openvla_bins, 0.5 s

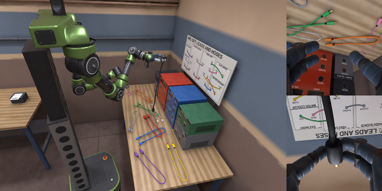R 156 -275 1147, 96 4 27, -20 -56 81, 19, tips 0 -18 145, 12 18 146, -12 18 146. L -173 -102 1538, 38 63 68, -44 -52 73, 45, tips 0 32 146, 12 -31 146, -12 -31 146. Base. Camera 1061, 4 -83 -56

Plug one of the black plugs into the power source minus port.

128 128 128 128 128 128 8 128 128 128 128 128 128 128 128 128 128 128 128 128 128 128 92 128 128 128 128 128 128 128 128 128 128 128 128
